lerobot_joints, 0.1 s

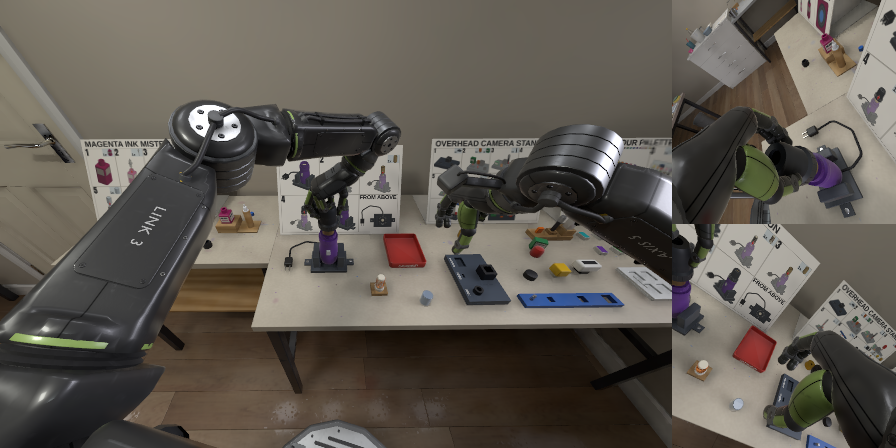R joints 86 42 -63 118 -114 95 -123, 467 -125 251, 1 0 -100, 98 21 1, 56, tips 15 11 124, 23 82 125, 6 82 125, -10 40 66, -22 39 60. L joints 111 6 -119 58 106 -114 153, 540 144 203, 0 0 -100, 34 -94 0, 35, tips 16 -21 124, 23 -70 125, 6 -72 125, -10 -43 55, -22 -42 51. Torso joints 356. Base. Camera 106 18 553, 73 18 -66, 23 -97 0
{"right_j1.pos": 86.5, "right_j2.pos": 42.0, "right_j3.pos": -62.5, "right_j4.pos": 118.3, "right_j5.pos": -113.8, "right_j6.pos": 94.8, "right_j7.pos": -122.8, "right_grip.pos": 58, "right_thumb_x.pos": 15.0, "right_thumb_y.pos": 11.5, "right_thumb_z.pos": 124.4, "right_index_x.pos": 23.4, "right_index_y.pos": 82.3, "right_index_z.pos": 125.4, "right_middle_x.pos": 6.2, "right_middle_y.pos": 81.9, "right_middle_z.pos": 125.4, "right_ring_x.pos": -10.0, "right_ring_y.pos": 40.2, "right_ring_z.pos": 65.9, "right_little_x.pos": -21.6, "right_little_y.pos": 38.7, "right_little_z.pos": 59.9, "left_j1.pos": 111.0, "left_j2.pos": 5.6, "left_j3.pos": -118.7, "left_j4.pos": 58.4, "left_j5.pos": 105.5, "left_j6.pos": -113.7, "left_j7.pos": 152.6, "left_grip.pos": 36, "left_thumb_x.pos": 15.7, "left_thumb_y.pos": -21.1, "left_thumb_z.pos": 124.2, "left_index_x.pos": 23.3, "left_index_y.pos": -69.9, "left_index_z.pos": 124.8, "left_middle_x.pos": 6.2, "left_middle_y.pos": -71.6, "left_middle_z.pos": 125.1, "left_ring_x.pos": -10.4, "left_ring_y.pos": -43.3, "left_ring_z.pos": 55.5, "left_little_x.pos": -22.1, "left_little_y.pos": -41.8, "left_little_z.pos": 50.6, "t1.pos": 355.6, "forward.pos": 0.0, "left.pos": 0.0, "turn_left.pos": 0.0}

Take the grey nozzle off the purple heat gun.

{"right_j1.pos": 86.5, "right_j2.pos": 41.9, "right_j3.pos": -62.6, "right_j4.pos": 118.3, "right_j5.pos": -113.8, "right_j6.pos": 94.8, "right_j7.pos": -122.8, "right_grip.pos": 58, "right_thumb_x.pos": 15.1, "right_thumb_y.pos": 11.4, "right_thumb_z.pos": 124.4, "right_index_x.pos": 23.4, "right_index_y.pos": 82.5, "right_index_z.pos": 125.4, "right_middle_x.pos": 6.2, "right_middle_y.pos": 82.0, "right_middle_z.pos": 125.4, "right_ring_x.pos": -10.0, "right_ring_y.pos": 40.2, "right_ring_z.pos": 65.7, "right_little_x.pos": -21.4, "right_little_y.pos": 38.7, "right_little_z.pos": 60.1, "left_j1.pos": 115.0, "left_j2.pos": 7.2, "left_j3.pos": -118.1, "left_j4.pos": 63.1, "left_j5.pos": 102.9, "left_j6.pos": -112.7, "left_j7.pos": 145.0, "left_grip.pos": 20, "left_thumb_x.pos": 17.7, "left_thumb_y.pos": -53.0, "left_thumb_z.pos": 114.2, "left_index_x.pos": 22.2, "left_index_y.pos": -54.2, "left_index_z.pos": 121.1, "left_middle_x.pos": 6.0, "left_middle_y.pos": -55.0, "left_middle_z.pos": 119.6, "left_ring_x.pos": -10.2, "left_ring_y.pos": -42.8, "left_ring_z.pos": 55.8, "left_little_x.pos": -21.7, "left_little_y.pos": -41.8, "left_little_z.pos": 50.5, "t1.pos": 355.3, "forward.pos": 0.1, "left.pos": 0.0, "turn_left.pos": 0.0}
